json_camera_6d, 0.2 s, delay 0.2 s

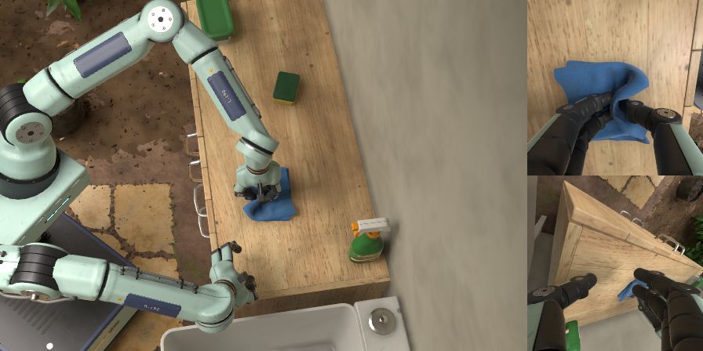R -58 230 1700, 18 -18 97, -53 -84 -6, 60, tips 0 -42 176, 15 40 178, -15 40 178. L -12 52 1829, 1 44 90, -99 14 -6, 3, tips 0 17 177, 15 -10 179, -15 -8 179. Camera 2509, 1 -44 -90
{"right": {"position": [-0.058, 0.230, 1.700], "rotation": [-0.827, 0.504, 0.249, -0.533, -0.844, -0.061], "gripper": 0.060, "thumb": [0.000, -0.042, 0.176], "index": [0.015, 0.040, 0.178], "middle": [-0.015, 0.040, 0.178]}, "left": {"position": [-0.012, 0.052, 1.829], "rotation": [0.148, 0.887, -0.437, -0.989, 0.136, -0.059], "gripper": 0.003, "thumb": [0.000, 0.017, 0.177], "index": [0.015, -0.010, 0.179], "middle": [-0.015, -0.008, 0.179]}}

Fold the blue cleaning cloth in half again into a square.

{"right": {"position": [-0.057, 0.230, 1.700], "rotation": [-0.827, 0.504, 0.248, -0.533, -0.844, -0.062], "gripper": 0.060, "thumb": [0.000, -0.042, 0.176], "index": [0.015, 0.040, 0.178], "middle": [-0.015, 0.041, 0.178]}, "left": {"position": [-0.013, 0.053, 1.833], "rotation": [0.149, 0.887, -0.436, -0.989, 0.134, -0.064], "gripper": 0.000, "thumb": [0.000, -0.014, 0.161], "index": [0.015, 0.014, 0.167], "middle": [-0.015, 0.016, 0.167]}}
